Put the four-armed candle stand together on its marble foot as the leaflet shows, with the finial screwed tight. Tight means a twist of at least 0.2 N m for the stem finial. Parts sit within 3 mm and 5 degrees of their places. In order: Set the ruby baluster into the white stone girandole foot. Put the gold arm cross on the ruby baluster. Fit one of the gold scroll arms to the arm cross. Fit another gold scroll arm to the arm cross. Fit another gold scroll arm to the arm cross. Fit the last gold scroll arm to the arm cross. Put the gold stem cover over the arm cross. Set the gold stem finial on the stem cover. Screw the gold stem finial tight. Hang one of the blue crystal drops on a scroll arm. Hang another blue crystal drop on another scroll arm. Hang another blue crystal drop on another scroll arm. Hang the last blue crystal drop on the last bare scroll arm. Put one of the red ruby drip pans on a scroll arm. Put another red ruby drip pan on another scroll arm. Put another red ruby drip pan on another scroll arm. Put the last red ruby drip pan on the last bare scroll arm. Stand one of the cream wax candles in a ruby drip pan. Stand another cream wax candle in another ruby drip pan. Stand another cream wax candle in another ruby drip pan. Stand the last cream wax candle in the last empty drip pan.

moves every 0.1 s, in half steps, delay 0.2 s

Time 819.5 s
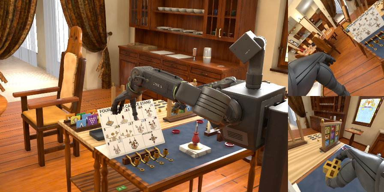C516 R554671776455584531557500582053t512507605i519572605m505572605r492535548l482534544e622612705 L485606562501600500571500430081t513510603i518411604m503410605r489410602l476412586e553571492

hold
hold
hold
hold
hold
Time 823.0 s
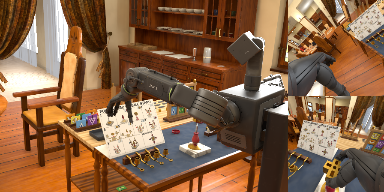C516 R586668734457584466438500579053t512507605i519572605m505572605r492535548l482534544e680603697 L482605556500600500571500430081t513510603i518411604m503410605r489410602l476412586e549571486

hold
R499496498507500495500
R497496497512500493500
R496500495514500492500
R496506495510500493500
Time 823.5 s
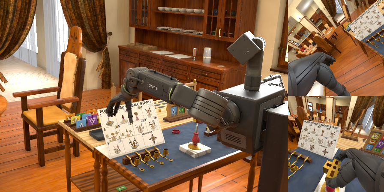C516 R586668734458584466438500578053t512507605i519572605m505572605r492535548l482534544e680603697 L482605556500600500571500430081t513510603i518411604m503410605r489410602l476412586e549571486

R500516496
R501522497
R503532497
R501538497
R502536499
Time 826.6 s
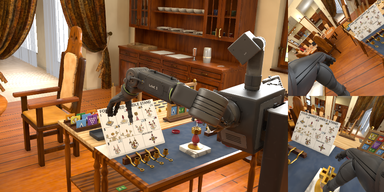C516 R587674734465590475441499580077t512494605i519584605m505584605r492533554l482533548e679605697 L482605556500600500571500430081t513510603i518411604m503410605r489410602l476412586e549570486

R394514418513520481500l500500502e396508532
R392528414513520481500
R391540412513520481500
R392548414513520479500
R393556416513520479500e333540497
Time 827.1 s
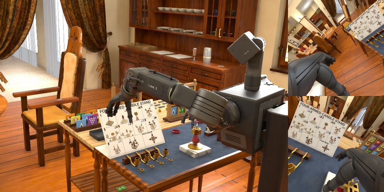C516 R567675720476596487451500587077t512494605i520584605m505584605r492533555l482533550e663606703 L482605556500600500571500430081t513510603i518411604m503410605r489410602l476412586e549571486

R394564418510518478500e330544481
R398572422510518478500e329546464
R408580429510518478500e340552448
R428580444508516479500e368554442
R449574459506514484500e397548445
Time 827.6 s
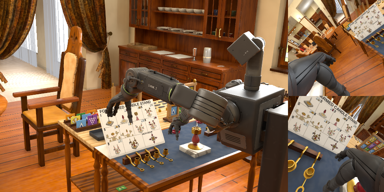C516 R546688704490599496463500593077t512494605i520584605m505584605r492533555l482533550e630614702 L481605556500600500571500430081t513510603i518411604m503410605r489410602l476412586e549571486

R472552477504510489500e437534460
hold
hold
hold
hold
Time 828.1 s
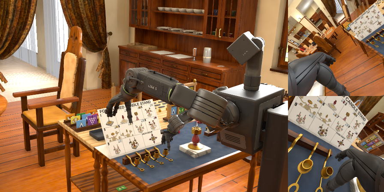C516 R537700698500600500471500596077t512494605i520584605m505584605r492533555l482533550e610622692 L481605556500600500571500430081t513510603i518411604m503410605r489410602l476412586e549571486

R502500499
R502508499t500505500i500495500m500494500
R500526500t500511500i500489500m500488500
R501538502t500511500i500489500m500488500
R501542502t500510499i500489499m500488500
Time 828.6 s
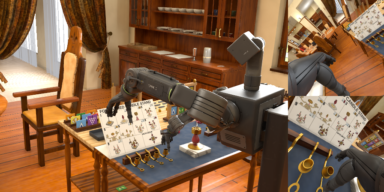C516 R537701697500600500471500596071t513497605i520581606m505581605r492533555l482533550e610622692 L481605556500600500571500430081t513510603i518411604m503410605r489410602l476412586e549571486

R501534502t500510500i500489500m500490500
Rt500504500i500495500m500495500
Rt500504500i500495500m500496500
Rt500503500
Rt500504500
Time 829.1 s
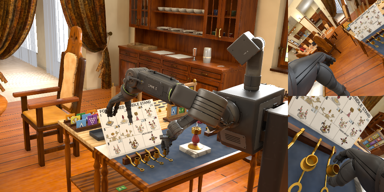C516 R536707698500600500471500596042t513511605i520566605m505565605r492533555l482533550e609627690 L481605556500600500571500430081t513510603i518411604m503410605r489410602l476412586e549571486

Rt501510499i499495500m500495499l500500499
Rt500502500i500498500m500498500l501500500
Rt500505500i500493500m500493500
Rt499508500i500489500m500489500l500500501
Rt500511500
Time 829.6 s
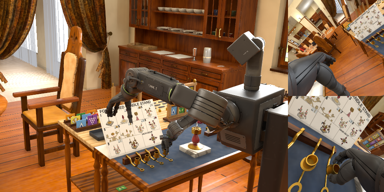C516 R536708698500600500471500596030t513518604i520561605m505561605r492533555l482533550e609627690 L481605556500600500571500430081t513510603i518411604m503410605r489410602l476412586e549571486

Rt500504499i500499499m500499499l499500500
Rt501511496i499498498m500498497r500501498l500500498
R502500499498500501500t502518493i499495497m499494496r500500497
Rt502518494i499493498m499492497l501501498
R503498501t502517495i499492498m500491497r500500498l501501498
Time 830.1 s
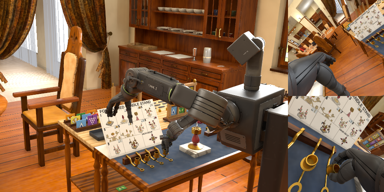C516 R537708698500600500471500596021t513522604i520555605m505556604r492534554l482533549e609627690 L481605556500600500571500430081t513510603i518411604m503410605r489410602l476412586e549571486

R504496500503500507500r500500498
R505496498508500514500t502517495r500500498l500500498
R505496498511500521500r500500498l500500498
R505494496511500521500
R505488498507502516500r500500498l500500498
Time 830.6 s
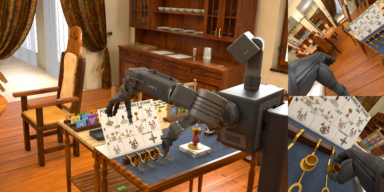C516 R537707698495600502471496596019t513523604i520555605m506556605r492533551l482534546e610627690 L481605556501600500571500430081t513510603i518411604m503410605r489410602l476412586e549571486

R505482498
R504474498e501482508
R502468499501500502500i498491497m499491497r500501499l500501499
R503460501
R503460501
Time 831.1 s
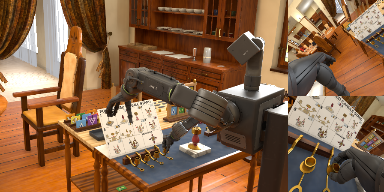C516 R537705697487599506472490596019t513523604i520555605m506556605r492533549l482534544e613627692 L481605556500600500571500430081t513510603i518411604m503410605r489410602l476412586e549571486

R503468501
R504482498r499501499l500501499
hold
hold
hold
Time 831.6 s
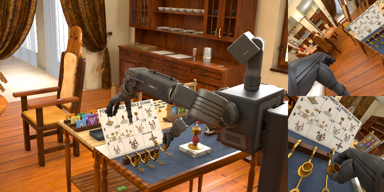C516 R537699697487599507472490595019t513523604i520555605m505555605r491535547l482535543e614623694 L482605556500600500571500430081t513510603i518411604m503410605r489410602l476412586e549571486

R507470501497500499500
R515442504495498498500
R535412511489498496500e539434533
R557400516487496495500e557412540
R582398523486496493500e578396542
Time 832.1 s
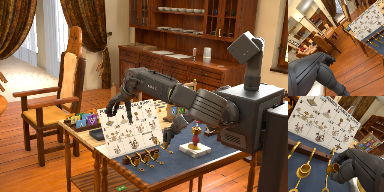C516 R538694698488599505471492595019t513523604i520555605m505555605r491535547l482536543e615621695 L481606556501600500571500430081t513510603i518411604m503410605r489410602l476412586e549571486

R601408526484496494500e593398538
R615418528483498492500e613414529
R623430531483498492500e627434521
R628438533483498492500
R633446533483496492500
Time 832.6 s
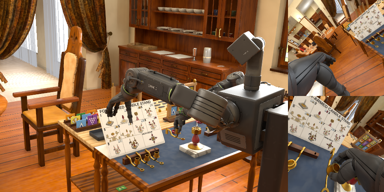C516 R555675702491599495469502595019t513523604i520555605m505555605r491535547l482536543e631603703 L481605556501600500571500430081t513510603i518411604m503410605r489410602l476412586e549571486

R635454533483496492500t500517495r500501500
R636462530483496490500
R633470529483496492500
R628476529485496491500
R612490525488498492500
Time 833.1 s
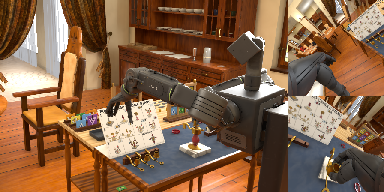C516 R582665709497599484467514593019t512523604i520555605m505555605r491536547l482536543e661597703 L482605556500600500571500430081t513510603i518411604m503410605r489410602l476412586e549571486

R587504519490498493500
R555508511
R527506506
hold
R504500500
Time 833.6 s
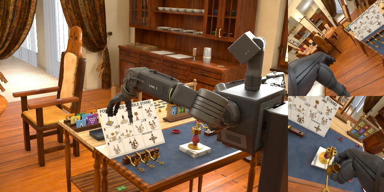C516 R600664713501597477466522591019t512523604i520555605m505555605r491536547l482536543e682599696 L482605556500600500571500430081t513510603i518411604m503410605r489410602l476412586e549571486

hold
hold
R502508499498502501500
R502518499498504501500
R505518502
R509512505
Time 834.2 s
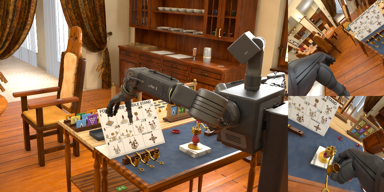C516 R601665713501597476467523591019t512523604i520555605m505555605r491536547l482536543e682600695 L482605556500600500571500430081t513510603i518411604m503410605r489410602l476412586e549571486

R512506508
R511502506501500502500
R508502503503500501500
R503504497506498499500
R499508492511498500500
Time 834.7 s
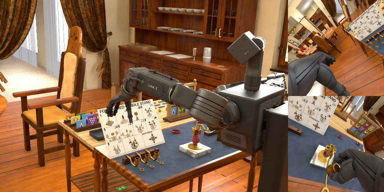C516 R602668714500597476468523592019t512523604i520554605m505555605r491536547l482536543e683601695 L482605556500600500571500430081t513510603i518411604m503410605r489410602l476412586e549571486

R496512486517498499500
R495516485521498502500
R498520486521498504500
R501530487521498508500
R505538487520500511500
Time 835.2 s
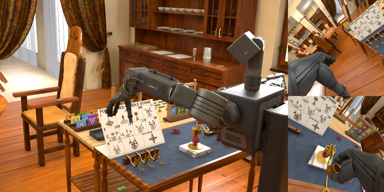C516 R602670713501599484467516593019t512523604i520554605m505555605r491536547l482536543e683601695 L482605556500600500571500430081t513510603i518411604m503410605r489410602l476412586e549571486

R507538490516500512500t502518494i499494498
R508534492514500511500
R506526493513500510500
R508520492510500509500
R506512493507500506500
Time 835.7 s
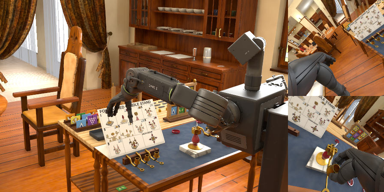C516 R602676711495600497466501594019t512522604i520553604m505554605r491536547l482536543e683604695 L482605556500600500571500430081t513510603i518411604m503410605r489410602l476412586e549571486

hold
hold
R502500499
hold
hold
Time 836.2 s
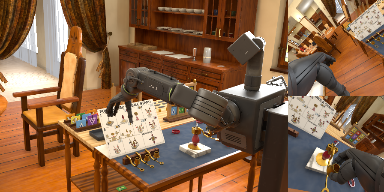C516 R603679710491600501466496594019t512523604i520554605m505555605r491536547l482536543e684605695 L482605556500600500571500430081t513510603i518411604m503410605r489410602l476412586e549571486

hold
hold
R500500500
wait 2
Rt502513497i499494499m500493497
Rt501504499i500498500m500498499
Rt500499500i500501500m500501500
R502498499t500499500i500502500m500502500
R502492499t500499500i500503500m500502500
R501484497t500499500i500503500m500503500
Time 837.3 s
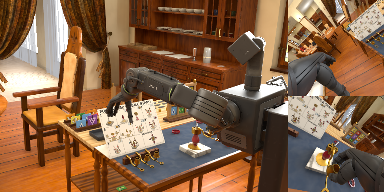C516 R603679710491600501466496594022t512520604i520555605m504556605r491536547l482536543e684605695 L482605556500600500571500430081t513510603i518411604m503410605r489410602l476412586e549571486

R501472497t500495500i500506500m500506500r500499501l500499501
R498464496t500494500i500506500m500506500r500499504l501498504
R484468494t501494500r500499503l500499503
R463478490t501498500i500503500m501502500r500499506l501499504
R430494480501500497500r500499504l500499503e414490542
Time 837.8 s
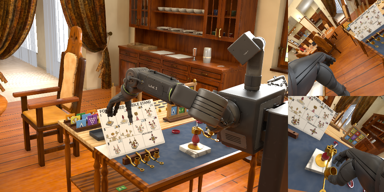C516 R602674710491600501466496594036t512514604i520562605m504563605r491535550l482534546e685604694 L482605556500600500571500430081t513510603i518411604m503410605r489410602l476412586e549571486

R402510471500502496500r500499504l500499503e375492553
R384520464r500500502l500499502e345498551
R374526462498502496500e338506539
R372532462499502498500e338514523
R375536463498502496500e340518509
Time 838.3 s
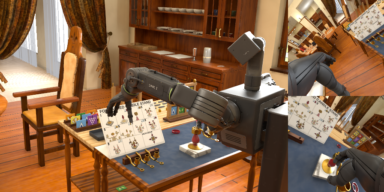C516 R586676706493600501467496594037t513514604i520564605m505564605r492534555l482533549e668603701 L482605556500600500571500430081t513510603i518411604m503410605r489410602l476412586e549571486

R374538462499502498500e343518495
R376540461499502498500e341510482
R374540462501502497500
R376544463501502497500e353516458
R377542464499502498500e361514447
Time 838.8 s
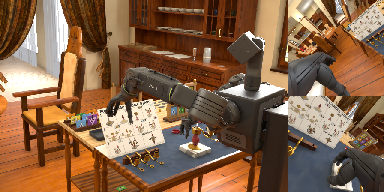C516 R560684698496600500469499595037t513514604i520564605m505564605r492534555l482532550e635606703 L482605556500600500571500430081t513510603i518411604m503410605r489410602l476412586e549571486

R380542465499502498500
R382544465499502498500
R386546465499502498500
R408548470499502498500
R433544477
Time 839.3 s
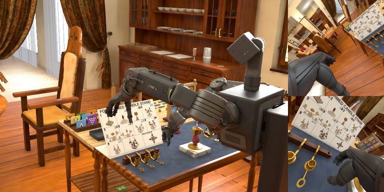C516 R534693691499600500470500595037t513514604i520564605m505564605r492534555l482532550e607611693 L481605556500600500571500430081t513510603i518411604m503410605r489410602l476412586e549571486

R464532487
hold
hold
hold
R503500501
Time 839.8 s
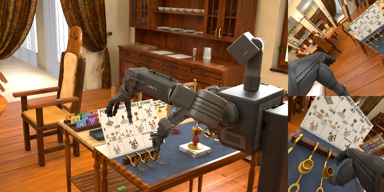C516 R523700687500600500471500596037t513514604i520564605m505564605r492534555l482532550e595619682 L481605556500600500571500430081t513510603i518411604m503410605r489410602l476412586e549571486

hold
R502508499
R503526501
R503538501
R503542503
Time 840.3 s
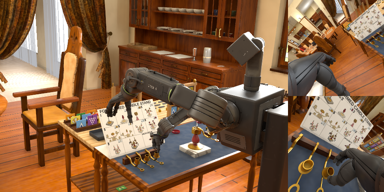C516 R523701687500600500471500596037t513514604i520564605m505564605r492534555l482532550e595619682 L481605556500600500571500430081t513510603i518411604m503410605r489410602l476412586e549571486

R504534500502500499500
R504520500
hold
hold
R503500501
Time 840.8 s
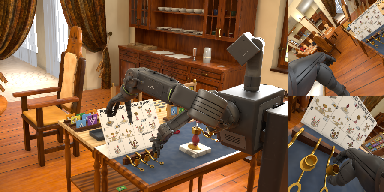C516 R523708688500600500471500596037t513514604i520564605m505564605r492534555l482532550e594624679 L481605556500600500571500430081t513510603i518411604m503410605r489410602l476412586e549571486

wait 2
Rt500503500i500498500m500498500
Rt500508500i500492500m500492500
Rt500512500i500489500m500489500
Rt500511500i500489500m500489500
Rt500500499i500501500m500501500
Rt501507497i499501499m500500498r500500499
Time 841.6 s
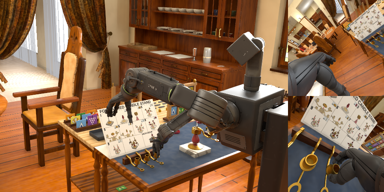C516 R523708688500600500471500596025t513520604i520557605m505557605r492534555l482532550e594625679 L481605556500600500571500430081t513510603i518411604m503410605r489410602l476412586e549571486

Rt502515495i499497498m499496497r500500497l501501498
R503500501501500502500t502518495i499494498m499493497
R502498499503500507500t502516496
R504496498506500515500t502517495i499492498m500492497r500500498l500500498
R504496500510502522500r500500498
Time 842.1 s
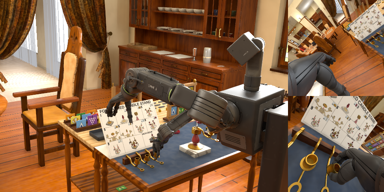C516 R523708688500600500471500596020t512523604i520556604m505556604r492534553l482533548e594625679 L482605556500600500571500430081t513510603i518411604m503410605r489410602l476412586e549571486

R506494499510502522500r500500498l500500498
R506488499507502516500r500500498l500501498
R504482500
R504474500t501510498i499495499m500494499r500501498l500501498
R503466501r500501498
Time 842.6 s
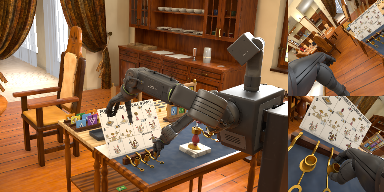C516 R523707687488599506472491596020t512523604i520555605m505556604r492534550l482534545e597625682 L481605556500600500571500430081t513510603i518411604m503410605r489410602l476412586e549571486

R503460501m500494498e500472509
R502460499t502512497i499493498m500492497r500501499l500501499
R503468501t502514496i499492498
Rt502516495m500491496
Rr500501499
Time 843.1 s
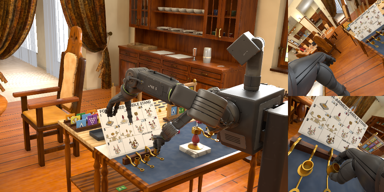C516 R523701688487599506472490596020t512523604i520556605m505556605r492535548l482535543e597621684 L481605556500600500571500430081t513510603i518411604m503410605r489410602l476412586e549571486

Rt502518494i498490497m500490496
hold
R502498499
R501486506501500502500
R498464521
